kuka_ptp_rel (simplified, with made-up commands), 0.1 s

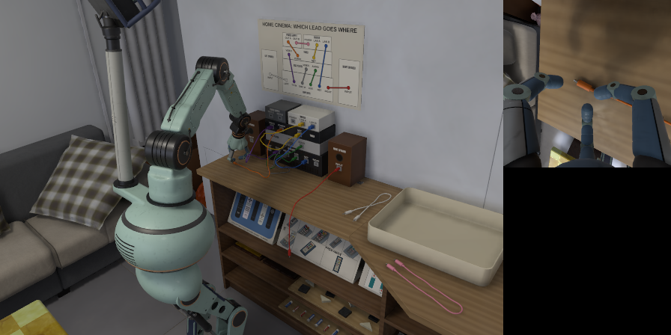R joints -21 49 90 32 25 98, 513 287 33, 9 33 -94, -26 -90 -34, 41, tips 0 -47 140, 17 10 132, -17 10 132. Torso joints 277. Base. Camera -714 -1109 923, 61 65 -45, 70 -71 -7

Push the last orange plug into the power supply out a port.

PTP_REL {A1 0.21, A2 0.91, A3 -1.15, A4 0.37, A5 1.13, A6 -3.07}
GRIP(41.5)
